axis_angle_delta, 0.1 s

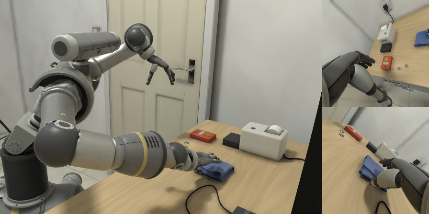R 679 -312 23, 29 23 -93, 73 57 37, 54, tips 17 45 99, 21 110 92, 3 114 97, -13 111 92, -28 98 78. L 585 -3 260, 0 0 -100, -100 0 0, 81, tips 13 10 103, 18 -89 104, 3 -90 105, -11 -90 102, -24 -88 86. Camera 419 -1068 500, 15 94 -30, 99 -15 3

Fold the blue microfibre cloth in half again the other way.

right position: 0.0 0.0 -1.5; thumb: 0.0 0.0 0.0; index: 0.0 0.0 0.0; middle: 0.0 0.0 0.0; ring: 0.0 -0.1 0.0; little: 0.0 0.0 0.0
left position: 0.0 0.0 0.0
